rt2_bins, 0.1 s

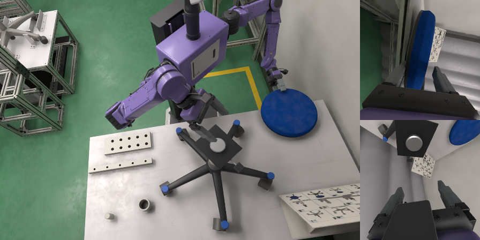R 480 -315 573, 66 25 -71, -36 93 0, 90. L 456 299 54, 84 -53 -11, 10 -6 99, 68. Base. Camera 658 -561 1211, -38 25 -89, 68 72 -9

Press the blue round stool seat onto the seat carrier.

0 128 128 128 128 128 128 10 128 129 128 128 128 128 0 128 128 128
